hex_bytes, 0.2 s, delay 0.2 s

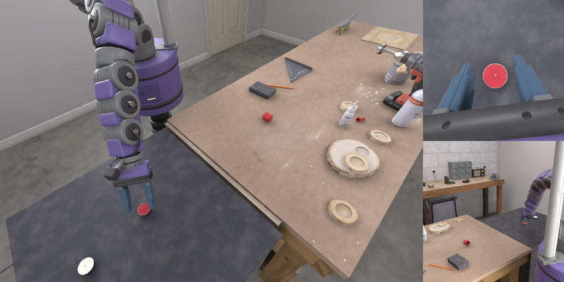R -228 536 248, 10 81 -57, -99 0 -17, 54. Base. Camera 1469, -3 74 67, 100 4 0

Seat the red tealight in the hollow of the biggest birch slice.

7B47F985A8008008006E0800800800
